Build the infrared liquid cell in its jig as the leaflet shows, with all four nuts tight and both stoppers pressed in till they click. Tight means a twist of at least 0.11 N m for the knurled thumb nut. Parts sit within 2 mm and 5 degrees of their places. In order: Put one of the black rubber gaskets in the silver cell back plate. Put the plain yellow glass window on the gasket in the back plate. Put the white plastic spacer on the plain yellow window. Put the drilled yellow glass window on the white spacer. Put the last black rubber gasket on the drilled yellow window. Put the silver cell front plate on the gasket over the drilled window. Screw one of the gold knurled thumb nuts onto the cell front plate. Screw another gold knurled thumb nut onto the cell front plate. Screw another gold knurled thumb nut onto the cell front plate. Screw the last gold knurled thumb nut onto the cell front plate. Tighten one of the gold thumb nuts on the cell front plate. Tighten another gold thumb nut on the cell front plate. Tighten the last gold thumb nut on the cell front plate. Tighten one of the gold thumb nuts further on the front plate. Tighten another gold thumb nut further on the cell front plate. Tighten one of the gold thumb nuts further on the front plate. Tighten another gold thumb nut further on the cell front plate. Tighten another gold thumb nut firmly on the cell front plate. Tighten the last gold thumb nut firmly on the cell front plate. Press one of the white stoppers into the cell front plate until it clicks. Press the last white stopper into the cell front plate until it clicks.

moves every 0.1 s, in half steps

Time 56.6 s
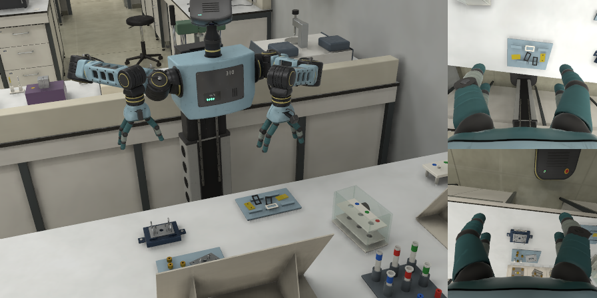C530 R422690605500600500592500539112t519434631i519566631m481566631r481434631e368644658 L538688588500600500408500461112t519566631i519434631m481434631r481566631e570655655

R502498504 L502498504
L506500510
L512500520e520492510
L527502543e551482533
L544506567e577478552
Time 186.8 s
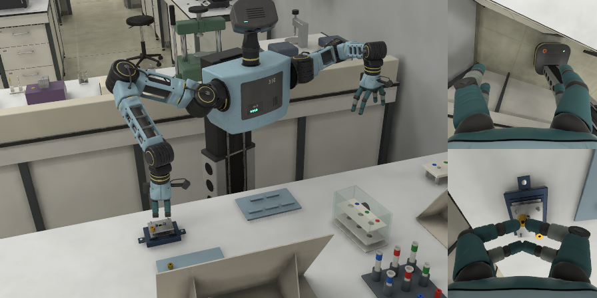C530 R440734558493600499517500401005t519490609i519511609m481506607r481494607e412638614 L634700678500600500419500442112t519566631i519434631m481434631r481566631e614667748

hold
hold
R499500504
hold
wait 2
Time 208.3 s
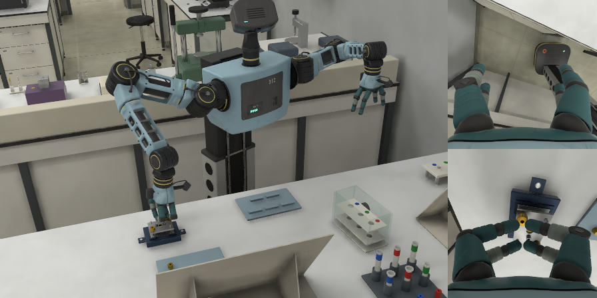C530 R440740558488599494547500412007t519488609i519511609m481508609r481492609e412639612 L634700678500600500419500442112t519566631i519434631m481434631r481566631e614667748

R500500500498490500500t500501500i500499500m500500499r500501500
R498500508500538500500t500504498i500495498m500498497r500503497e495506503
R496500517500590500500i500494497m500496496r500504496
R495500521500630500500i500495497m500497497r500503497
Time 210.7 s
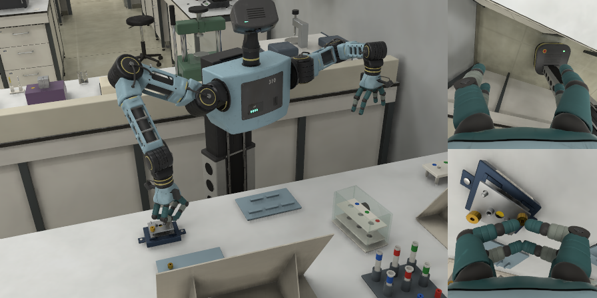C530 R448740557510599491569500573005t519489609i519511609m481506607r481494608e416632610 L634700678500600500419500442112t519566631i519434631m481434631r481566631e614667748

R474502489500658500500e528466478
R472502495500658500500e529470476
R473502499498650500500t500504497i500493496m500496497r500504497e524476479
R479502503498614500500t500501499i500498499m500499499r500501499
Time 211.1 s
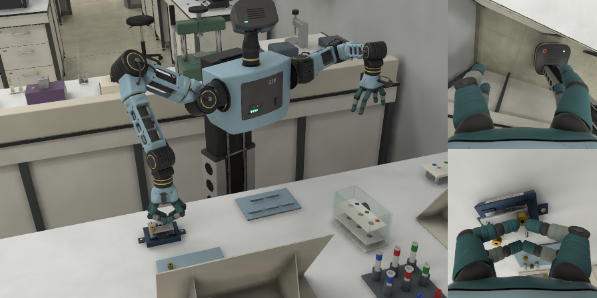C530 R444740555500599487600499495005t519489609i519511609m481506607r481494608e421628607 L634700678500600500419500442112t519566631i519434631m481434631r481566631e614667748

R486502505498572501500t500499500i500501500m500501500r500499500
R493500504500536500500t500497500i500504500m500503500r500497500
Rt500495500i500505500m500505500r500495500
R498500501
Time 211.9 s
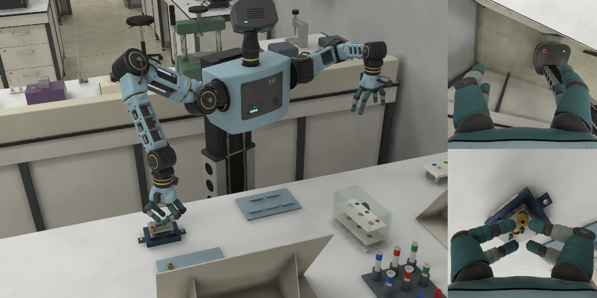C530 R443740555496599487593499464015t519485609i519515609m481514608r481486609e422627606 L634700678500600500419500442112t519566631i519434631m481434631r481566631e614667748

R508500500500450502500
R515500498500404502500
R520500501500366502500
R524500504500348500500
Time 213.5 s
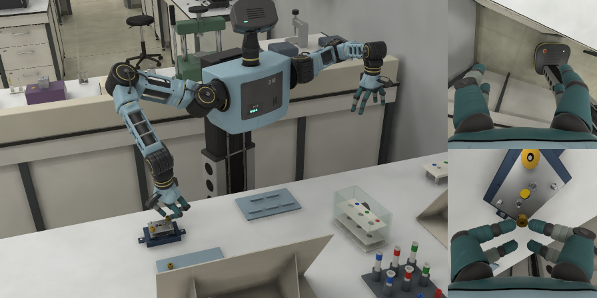C530 R447740565506599512411500546015t519485609i519515609m481515609r481485609e412640611 L634700678500600500419500442112t519566631i519434631m481434631r481566631e614667748

R474498506502340500500e497510495
R475500500502346500500t500505500i500495500r500505500
R480500499500384500500t500499500i500495500m500495500r500505500
R486502499500426500500i500500501m500495500r500505500
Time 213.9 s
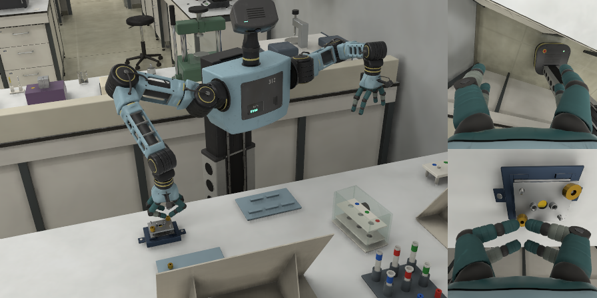C530 R443740565495599512406499466006t519489609i519511609m481510609r481490609e412641610 L634700678500600500419500442112t519566631i519434631m481434631r481566631e614667748

R492502500500462500500m500495500r500505500
R498502501502488500500t500501500i500499499m500500499r500501499
R507502504500534500500t500504498i500495497m500498497r500503497
R515502506500584500500t500506497i500492495m500495495r500506494
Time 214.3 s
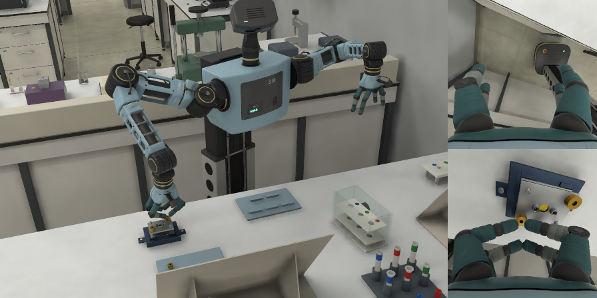C530 R442740565493599512411499455006t519488609i519510609m481507609r481493609e412641610 L634700678500600500419500442112t519566631i519434631m481434631r481566631e614667748

R520502503500622500500m500493495
R522502502500640500500t500505497i500491495e499500504
R524502496500646498500r500505496e499500506
R523502491500648498500e498498510
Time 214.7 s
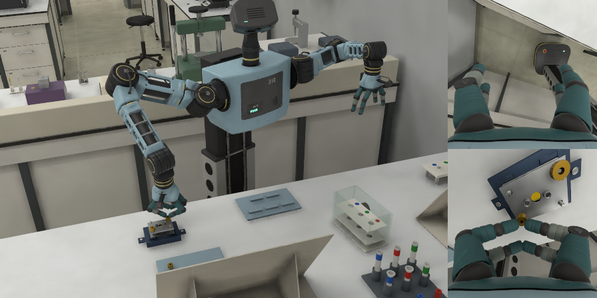C530 R445740565502599513402499522006t519488609i519510609m481506607r481494607e412640611 L634700678500600500419500442112t519566631i519434631m481434631r481566631e614667748

R520502486500648498500
R517502484500648500500
R514502479500648500500
R510502476498650500500
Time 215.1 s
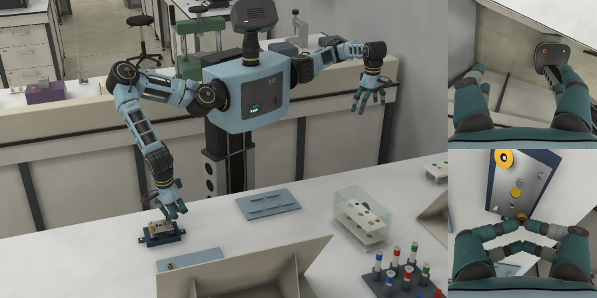C530 R449740563511599507447500585006t519488609i519510609m481506607r481494607e413639611 L634700678500600500419500442112t519566631i519434631m481434631r481566631e614667748

R504502474499650498500e510480501
R498502475499648498500e511478499
R494502476499648498500e514476495
R487502476499648498500e519470490
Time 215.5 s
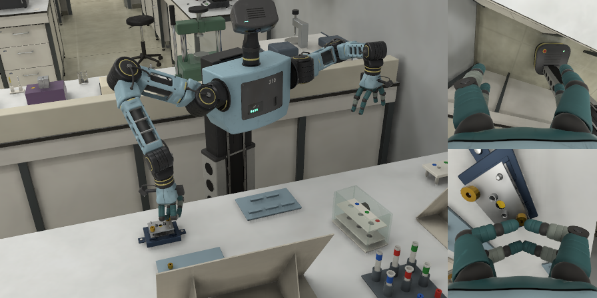C530 R450740559512599496525501597006t519488609i519510609m481506607r481494607e415635611 L634700678500600500419500442112t519566631i519434631m481434631r481566631e614667748

R483502477499650498500e522470487
R480502481499650498500e525468482
R477502486499648498500e526470480
R474502489498648500500e524474479
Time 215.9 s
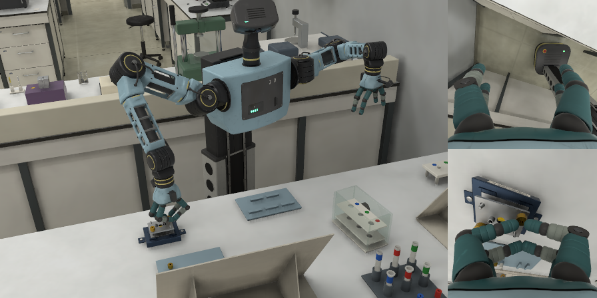C530 R447740556506599488587501549006t519488609i519510609m481506607r481494607e418630609 L634700678500600500419500442112t519566631i519434631m481434631r481566631e614667748

R472502495498648500500
R473502499498642500500t500504497i500494496m500496497r500504497
R479502503498610500500t500501499i500498499m500499499r500501499
R484502504498572500500t500499500i500501500m500501500r500499500
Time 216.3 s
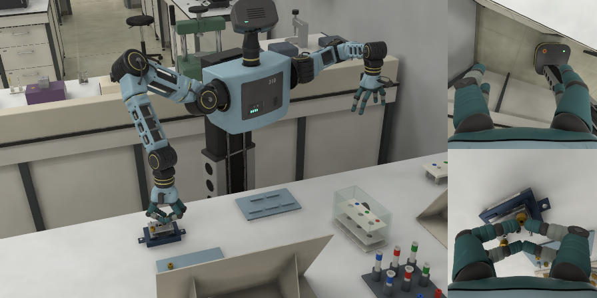C530 R444740555496599486597501477006t519488609i519510609m481506607r481494608e422627606 L634700678500600500419500442112t519566631i519434631m481434631r481566631e614667748

Rt500496500i500503500m500503500r500497500
Rt500495500i500505500m500504500r500496500
Rt500498501
Rt500500501
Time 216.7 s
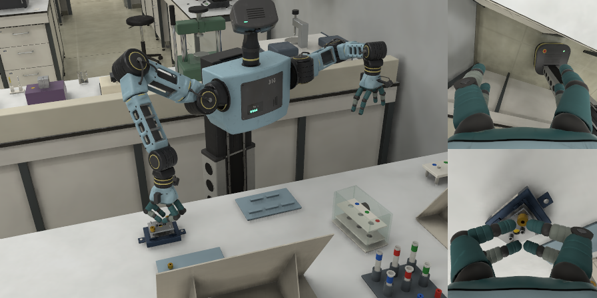C530 R442740555494599487592500462013t519484609i519514609m481510607r481491608e422627605 L634700678500600500419500442112t519566631i519434631m481434631r481566631e614667748

Rt500501500m500504500r500496500
Rm500504501r500496501
R500498500m500504501r500496501
R500488500
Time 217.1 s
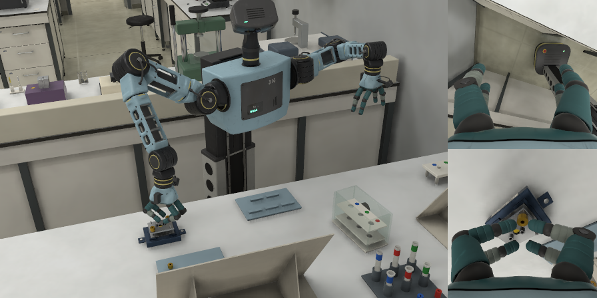C530 R442740555494599487592500462014t519485609i519515609m481513608r481487608e422627605 L634700678500600500419500442112t519566631i519434631m481434631r481566631e614667748

R500478498500498500500t500499500m500502501r500498501
R505466479500480498500
R511462455502458499500i500501500m500502500r500498500
R517470432502432499500m500501500
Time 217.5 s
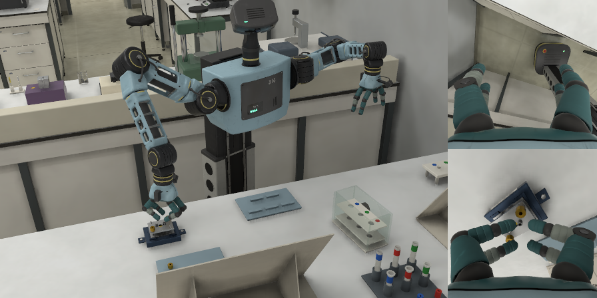C530 R443736553496599486595500470015t519484609i519515609m481515609r481485609e422626607 L634700678500600500419500442112t519566631i519434631m481434631r481566631e614667748

R522482421502410500500
R523494423502396500500
R523498432502390500500
R523500442502388500500
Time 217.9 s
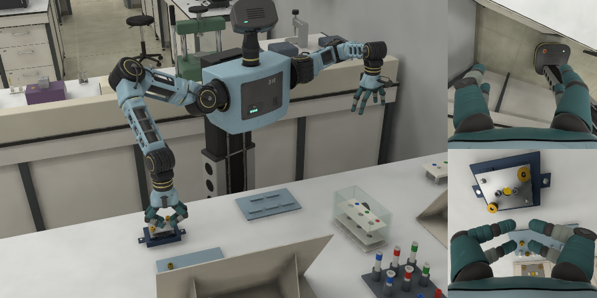C530 R447734541502599488598500521016t519484609i519516609m481516609r481484609e418634603 L634700678500600500419500442112t519566631i519434631m481434631r481566631e614667748

R523502448502388500500t500499500i500501500m500501500r500499500
R522502454501388502500
R519502457501388502500
R517502459501388502500
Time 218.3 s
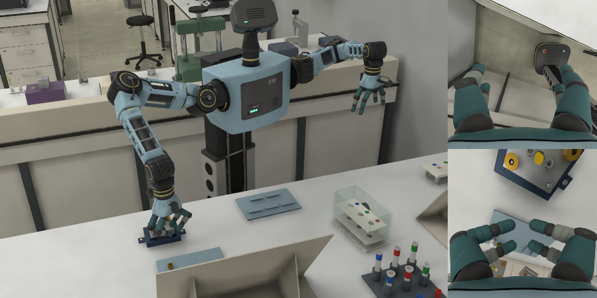C530 R451734533507599493568500574017t519483609i519517609m481516609r481483609e417643597 L634700678500600500419500442112t519566631i519434631m481434631r481566631e614667748

R514504460501388502500
R512504462500388502500
R509504463499388504500
R508514459499392504500
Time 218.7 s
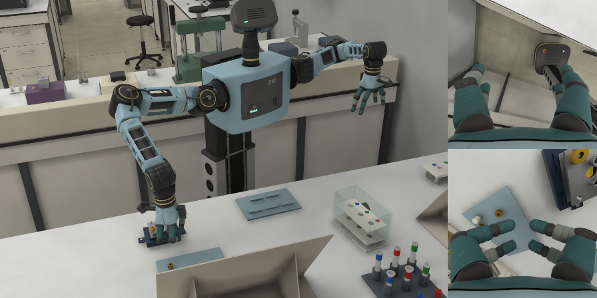C530 R453735526509600499513500599018t519483609i519517609m481517609r481483609e417652591 L634700678500600500419500442112t519566631i519434631m481434631r481566631e614667748

R505526456499396504500t500499500m500501500
R503538455500414502500
R502544459498434501500
R502538469498458501500
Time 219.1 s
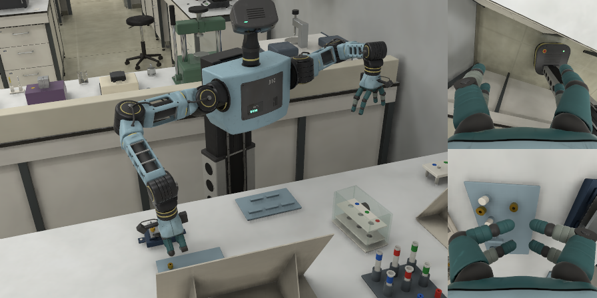C530 R454740519507600504463499593018t519482609i519517609m481517609r481483609e420663584 L634700678500600500419500442112t519566631i519434631m481434631r481566631e614667748

R499530481498474501500
R501516490
hold
R500502500
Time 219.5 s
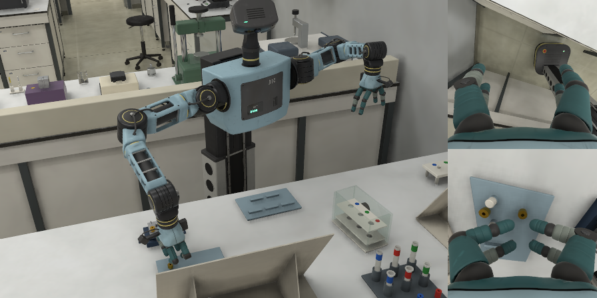C530 R454743516506600504453500588019t519482609i519517609m481518609r481483609e422667582 L634700678500600500419500442112t519566631i519434631m481434631r481566631e614667748

hold
hold
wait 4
R499496504
hold
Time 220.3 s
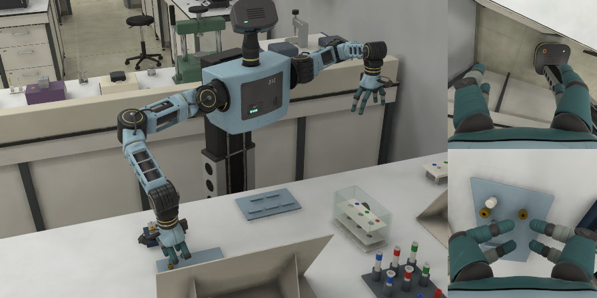C530 R454743516506600503453500588019t519482609i519517609m481518609r481483609e422667582 L634700678500600500419500442112t519566631i519434631m481434631r481566631e614667748

hold
hold
R500500502
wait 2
R499506504t500501499i500498499m500498499r500502499
R501516504t500503499i500496498m500496498r500504498
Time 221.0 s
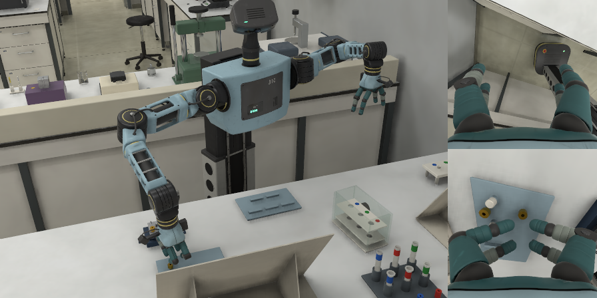C530 R454744516506600503453500588018t519482609i519517609m481517609r481483609e422667582 L634700678500600500419500442112t519566631i519434631m481434631r481566631e614667748

R500524506t500501500i500499500m500499500r500501500
R501528504t500502499i500496498m500496498r500504498
R500524502t500501500i500499500m500499500r500501500
R500520502t500503498i500496498m500496498r500504498
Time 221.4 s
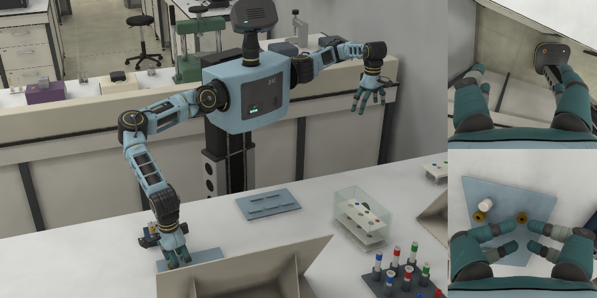C530 R454748517506600503453500588013t519485608i519514607m481514607r481486607e422669582 L634700678500600500419500442112t519566631i519434631m481434631r481566631e614667748

Rt500500501i500502502m500501502r500499502
Ri500502502r500498502
hold
hold
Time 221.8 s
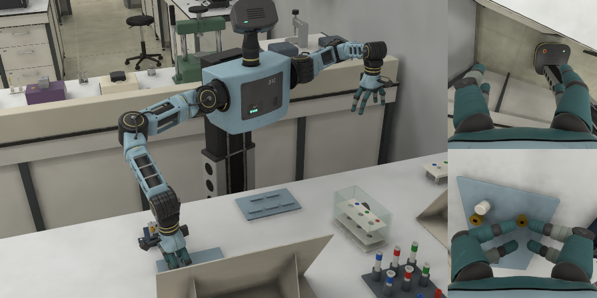C530 R454749517506600503453500588014t519485609i519515609m481515609r481485609e422669582 L634700678500600500419500442112t519566631i519434631m481434631r481566631e614667748

Rt500505500i500495500m500495500r500505500
Rr500505500
Rt500505500i500495500m500495500r500505500
Rt500505500i500495500m500495500r500505500
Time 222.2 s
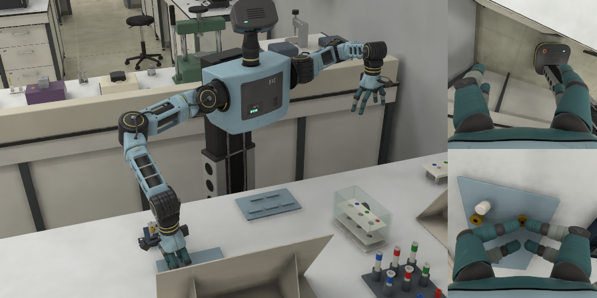C530 R454749517506600503453500588005t519489609i519511609m481510609r481490609e422669582 L634700678500600500419500442112t519566631i519434631m481434631r481566631e614667748

Rt500499500i500501500m500495500r500505500
Rm500495500r500505500
Rt500502499i500497498m500499499r500501499
Rt500505497i500494496m500497496r500503496
Rt500507496i500491494m500494494r500506494
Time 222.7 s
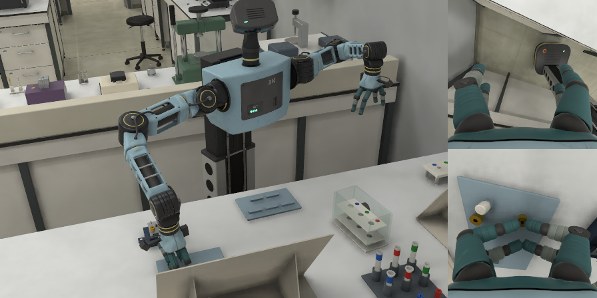C530 R454749517506600503453500588005t519489609i519511609m481507609r481493609e422669582 L634700678500600500419500442112t519566631i519434631m481434631r481566631e614667748

Ri500490494
hold
hold
R498488501
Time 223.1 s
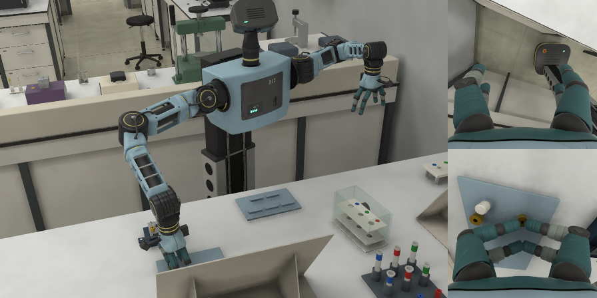C530 R454749517506600503453500588005t519490609i519511609m481506607r481494607e422669582 L634700678500600500419500442112t519566631i519434631m481434631r481566631e614667748

R497474503500498500500
R495448513500490500500
R489428528500476500500
R474428555500446500500e473422543
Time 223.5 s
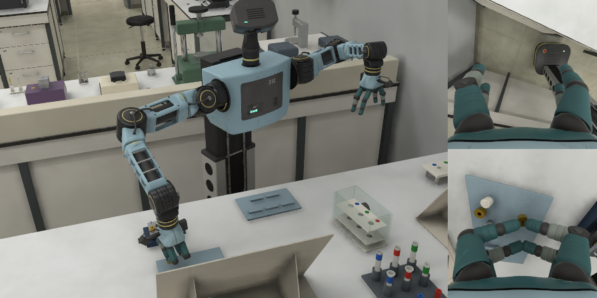C530 R453743518506600503449500586005t519490609i519511610m481506607r481494607e421665583 L634700678500600500419500442112t519566631i519434631m481434631r481566631e614667748

R462440579500416500500e471410557
R453460589500394498500e475416560
R452476585502386499500
R454486575502382499500
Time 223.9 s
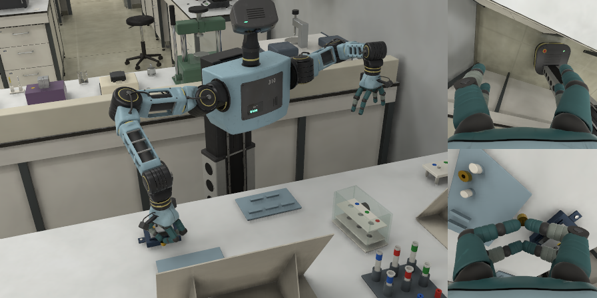C530 R447735530503600505414500551004t519490609i519511610m481506607r481494607e416651592 L634700678500600500419500442112t519566631i519434631m481434631r481566631e614667748

R457492565502380500500t500505497i500490491
R458494560502380500500
R457496555502380500500
R456496551502380500500
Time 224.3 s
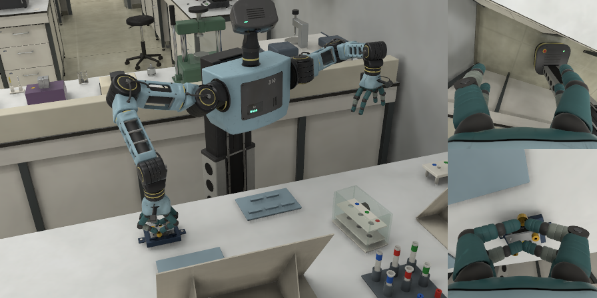C530 R440734540499600506401500488004t519490609i519511610m481506607r481494607e415644599 L634700678500600500419500442112t519566631i519434631m481434631r481566631e614667748

R457496547502380500500
R460496544502380500500
R463496542502380500500e491484545
R465496541500380500500
